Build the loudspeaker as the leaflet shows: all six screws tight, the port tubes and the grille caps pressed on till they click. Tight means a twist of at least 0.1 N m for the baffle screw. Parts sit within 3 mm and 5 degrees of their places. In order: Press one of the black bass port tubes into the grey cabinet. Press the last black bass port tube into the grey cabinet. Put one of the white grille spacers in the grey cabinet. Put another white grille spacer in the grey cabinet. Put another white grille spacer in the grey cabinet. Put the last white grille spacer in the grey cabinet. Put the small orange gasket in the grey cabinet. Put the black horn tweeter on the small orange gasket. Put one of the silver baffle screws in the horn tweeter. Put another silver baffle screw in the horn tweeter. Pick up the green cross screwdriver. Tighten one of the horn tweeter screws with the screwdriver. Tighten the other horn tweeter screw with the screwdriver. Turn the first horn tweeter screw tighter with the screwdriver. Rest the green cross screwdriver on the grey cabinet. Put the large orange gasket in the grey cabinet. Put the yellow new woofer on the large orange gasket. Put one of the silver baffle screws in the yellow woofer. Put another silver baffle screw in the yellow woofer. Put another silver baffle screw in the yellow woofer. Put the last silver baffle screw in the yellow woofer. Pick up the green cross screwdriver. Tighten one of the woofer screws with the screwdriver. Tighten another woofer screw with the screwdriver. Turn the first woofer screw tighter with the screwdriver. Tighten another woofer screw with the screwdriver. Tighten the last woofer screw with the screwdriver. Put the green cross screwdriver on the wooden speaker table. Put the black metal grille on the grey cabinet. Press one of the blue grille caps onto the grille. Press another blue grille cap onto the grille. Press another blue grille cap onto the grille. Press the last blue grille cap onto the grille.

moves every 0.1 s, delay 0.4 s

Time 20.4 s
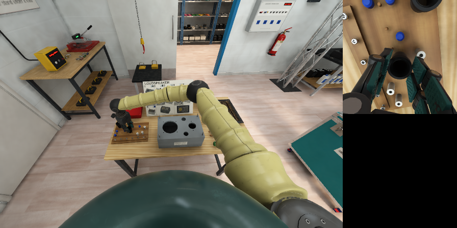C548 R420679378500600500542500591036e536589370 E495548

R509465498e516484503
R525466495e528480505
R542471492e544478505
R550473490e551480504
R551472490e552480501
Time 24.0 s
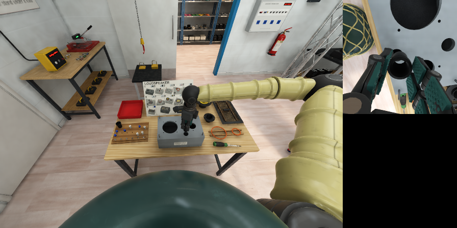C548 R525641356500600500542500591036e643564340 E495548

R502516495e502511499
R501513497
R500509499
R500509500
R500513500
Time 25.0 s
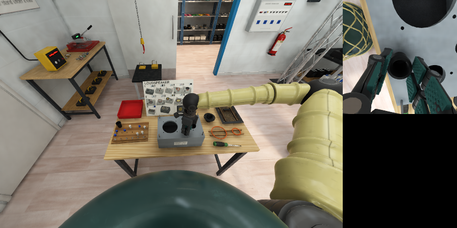C548 R526651354499600500542500591036e643569340 E495548

R500504500
R500504500
hold
R501505500
hold
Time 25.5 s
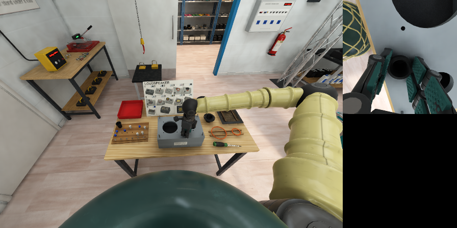C548 R526659354500600500542500591036e643574340 E495548

R500505501
hold
R501505500
R500503500
R500501500
R499500501
R499499501
R499498501
hold
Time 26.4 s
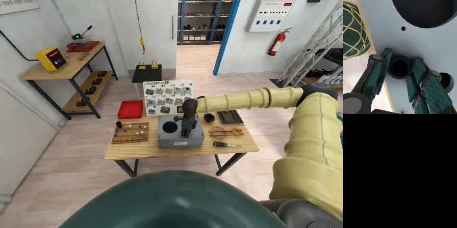C548 R526659354500600500542500591036e643574341 E495548

hold
R499499500500500500518
R499500500
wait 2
R500499500
R500497500
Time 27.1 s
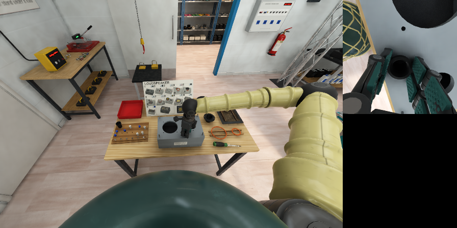C548 R526659354500600500542500591036e642573341 E495548

R500489500e502497498
R496482501e498493501
R482483505e483492513
R465490509e467494526
R451497513e453499534
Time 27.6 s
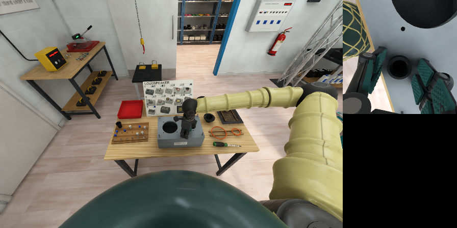C548 R526658354500600500542500591054e642573341 E495548

R444501516e448502535
R442502516e443503534
R442502516e444503530
R441501516e444503526
R440504515e442506523
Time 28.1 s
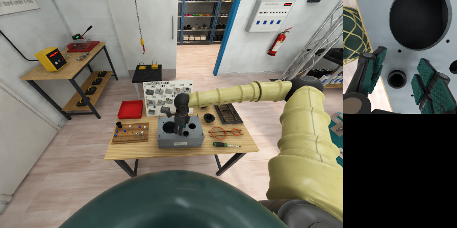C548 R516653357500600500542500591054e631571350 E495548

R441501516e442504519
R442503516e443505517
R443508516
R442508517e444507511
R443514515
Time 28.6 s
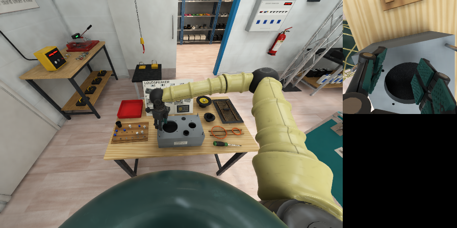C548 R482652366500600499542500591054e600571365 E495548

R443513516
R444513516e445515502
R444512516e445519499
R444513516e445517496
R443511517e443511493
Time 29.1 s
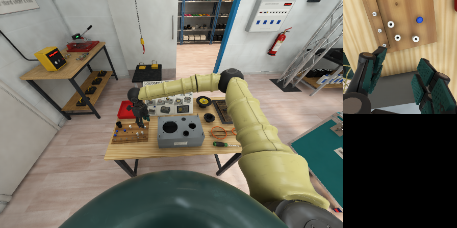C548 R451657375500600499542501591054e569575372 E495548

R444516515e443515490
R445512516e443514487
R451512515e446512486
R458510513e455510485
R468507510e466509487
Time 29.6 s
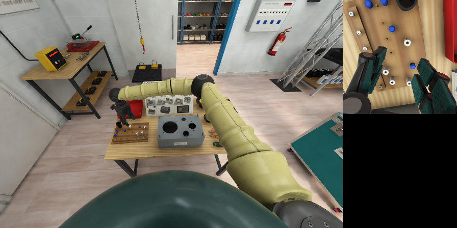C548 R420664383500600499542501591054e537583371 E495548

R478504506
R490503504
hold
R501500502
hold
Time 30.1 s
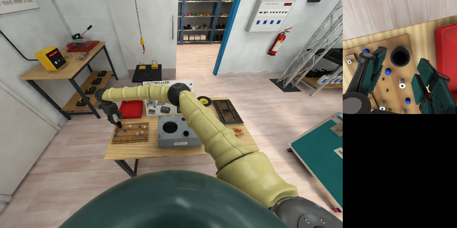C548 R396670390500600499542501591054e511590363 E495548

R501502500
R505508498
R509515497
R510518498
R506516499
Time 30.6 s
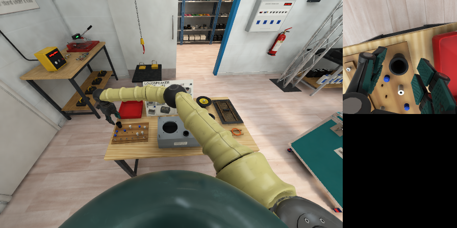C548 R393671391500600500542500591054e507590362 E495548

R502510499e501508500
R501506499e499507500
hold
hold
hold
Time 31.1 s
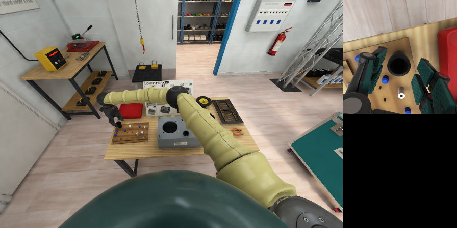C548 R396677390500600500542500591054e510592363 E495548

hold
R500500500500500500460
R499500499500500500460
R499500499500500500460
R499500499500500500463
hold
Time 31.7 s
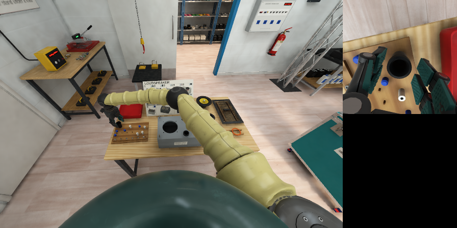C548 R396679390500600500542500591054e511594363 E495548

hold
hold
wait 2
R500498500
R501493500
R501486500
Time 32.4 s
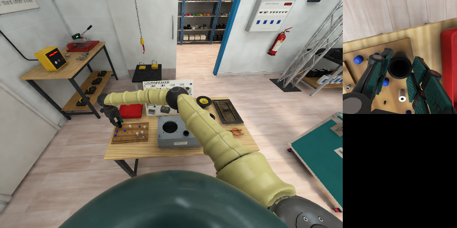C548 R396679390500600500542500591036e510594363 E495548

R509481499e511488506
R524478498e529488511
R538475499e544485515
R548473499e550481516
R553473498e555481514
R554472498e556480511
